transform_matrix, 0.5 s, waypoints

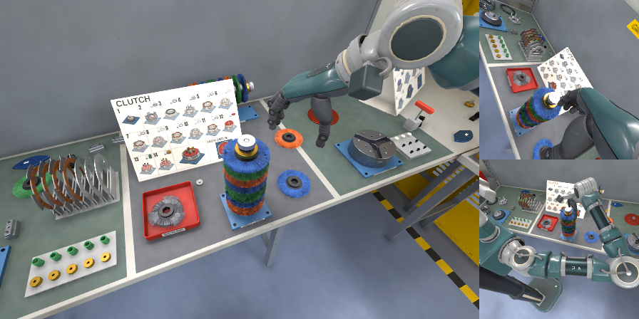R 447 -136 405, 0 -2 -100, 62 78 -2, 80, tips 15 -1 124, 21 94 125, 4 94 125, -12 94 122, -27 95 107. Base. Head -3 49. Camera 131 -9 691, 66 -4 -75, -6 -100 0
matrix: -0.781 0.625 0.002 0.447 0.624 0.781 -0.023 -0.136 -0.016 -0.017 -1.000 0.405; gripper: 0.080; thumb: 0.015 -0.001 0.124; index: 0.021 0.094 0.125; middle: 0.004 0.094 0.125; ring: -0.012 0.094 0.122; little: -0.027 0.095 0.107
base: 0.000 0.000 0.000
head: -0.060 0.849

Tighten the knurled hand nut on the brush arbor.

done
